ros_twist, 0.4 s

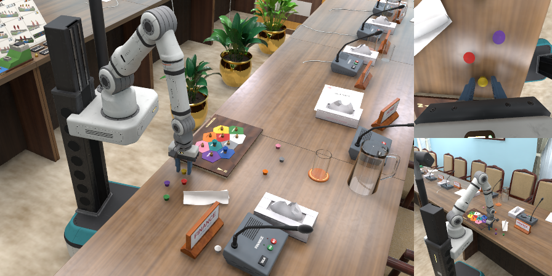R 400 -168 18, 1 0 -100, -100 6 -1, 36. Base. Camera 779 -1367 1105, -19 78 -59, 97 25 3

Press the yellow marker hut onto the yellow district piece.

twist: {linear: {x: 0.000, y: 0.000, z: -0.001}, angular: {x: 0.00, y: 0.00, z: 0.00}}
gripper: {position: 0.000}
cmd_vel: {linear: {x: 0.000, y: 0.000}, angular: {z: 0.000}}
